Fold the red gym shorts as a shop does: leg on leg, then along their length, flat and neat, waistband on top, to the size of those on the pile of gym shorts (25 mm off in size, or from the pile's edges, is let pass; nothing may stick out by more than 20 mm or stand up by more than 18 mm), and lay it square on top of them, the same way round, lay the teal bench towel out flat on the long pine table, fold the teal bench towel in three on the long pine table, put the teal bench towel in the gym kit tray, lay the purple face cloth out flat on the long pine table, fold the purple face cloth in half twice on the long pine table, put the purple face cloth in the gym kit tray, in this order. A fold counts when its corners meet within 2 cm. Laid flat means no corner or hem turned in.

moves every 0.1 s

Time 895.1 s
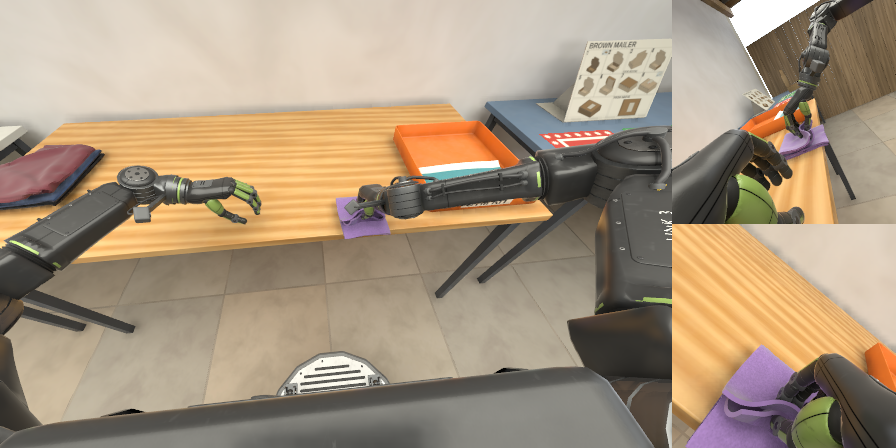C552 R515625354490599511476487596002t516541623i521558625m504558625r488554621l472556609e594547306 L443610341555584494420550467031t515476624i521430625m504430625r487430622l472427609e376574267 E495552

R501494498506500501500
R501494497507500502500
R501494497507500502500e505503497
R502495497508500502500m500496499
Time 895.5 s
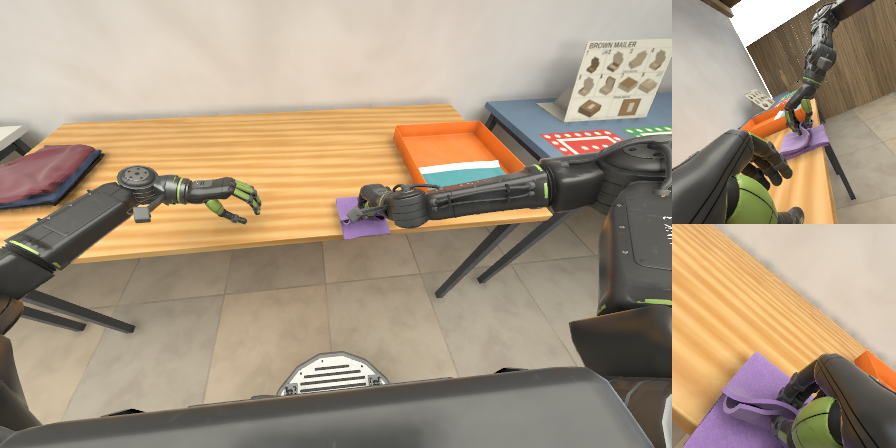C552 R515622354488597521476477594002t515541623i520558625m504558624r488554621l472556609e597549305 L443610341555584494420550467031t515476624i521430625m504430625r487430622l472427609e376574267 E495552

R501496496508500502500
R501498495508500502500
R501498494508500502500l501499500
R502498494508500502500r500499500
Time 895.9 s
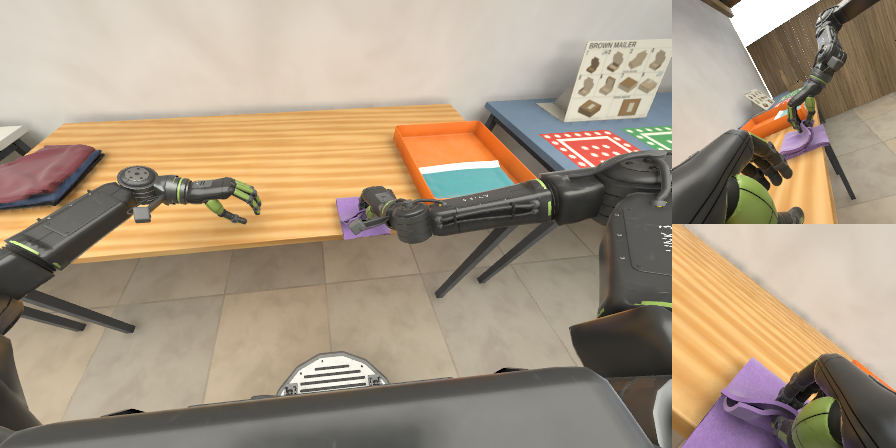C552 R516621352484594532477465591002t515541623i520558625m504558625r488554621l472555609e599553303 L443610341555584494420550467031t515476624i521430625m504430625r487430622l472427609e376574267 E495552

R502498493508500502500
R502499493509500501500
R502500493509500501500
R501501494508500502500
